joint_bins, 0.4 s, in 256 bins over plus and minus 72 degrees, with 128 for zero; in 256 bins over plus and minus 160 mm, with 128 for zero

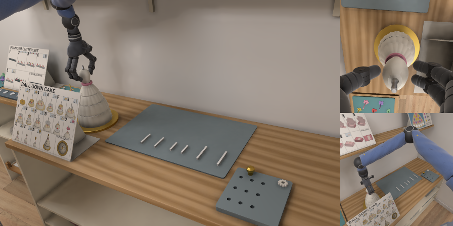R joints 105 15 -117 94 -66 12 -12, 795 12 262, 1 1 -100, -100 0 -1, 60, tips 0 -42 167, 15 41 170, -15 41 169. Torso joints 906. Base. Camera -150 -1113 788, 72 49 -49, 52 -85 -10

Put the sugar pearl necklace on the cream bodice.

133 128 129 129 126 132 129 101 128 128 128 128 128 128 128 128 128 127 128 128 128
